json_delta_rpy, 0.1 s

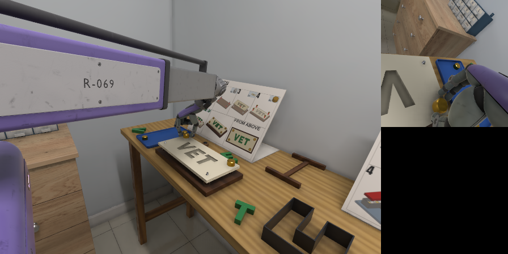R 651 373 70, 1 0 -100, -61 79 -1, 30, tips 15 25 122, 24 70 123, 7 70 123, -8 31 78, -18 32 70. Base. Camera 186 -230 391, 59 73 -36, 78 -62 2

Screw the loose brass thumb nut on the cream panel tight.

{"arm": {"position": {"x": 0.8, "y": 0.3, "z": 0.7}, "rotation": {"roll": -0.1, "pitch": -0.1, "yaw": 7.3}}}
